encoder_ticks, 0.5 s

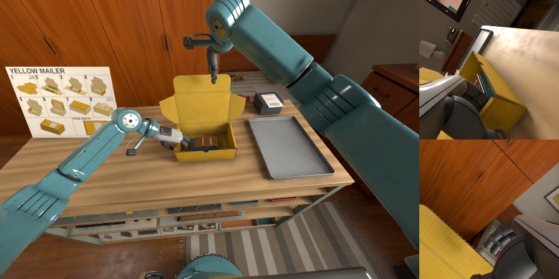R joints 93 9 -58 71 37 -89 47, 668 -53 1101, 13 0 -99, 99 1 13, 47, tips 15 16 124, 21 78 125, 4 78 125. L joints 52 29 -43 91 71 -70 -55, 541 100 865, 26 -4 -97, -2 100 -5, 30, tips 15 -24 124, 21 -70 125, 4 -69 125. Torso joints 278. Base. Head -4 48. Camera 158 -6 1331, 67 -5 -74, -7 -100 0
3105,2146,1391,2853,2468,1039,2586,47,15,16,124,21,78,125,4,78,125,2643,2376,1557,3086,2855,1252,1426,30,15,-24,124,21,-70,125,4,-69,125,278,0,0,2048,2003,2596

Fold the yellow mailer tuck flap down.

3092,2149,1387,2859,2461,1047,2590,47,16,16,124,21,78,125,4,78,125,2637,2374,1555,3080,2853,1259,1419,17,16,-32,124,21,-65,125,4,-61,125,278,0,0,2048,2003,2595
